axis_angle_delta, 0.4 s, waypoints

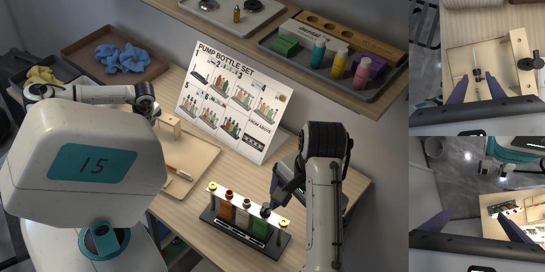R 396 -194 470, 0 0 -100, 0 100 0, 128. L 361 523 77, -9 22 -97, 93 37 0, 52. Base. Camera 16 -464 1226, 35 57 -74, 84 -54 -1

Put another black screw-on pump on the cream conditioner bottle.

left position: -0.6 1.4 -5.2; rotation: -0.43 0.85 0.31 3.4
base: 0.0 0.0 0.0
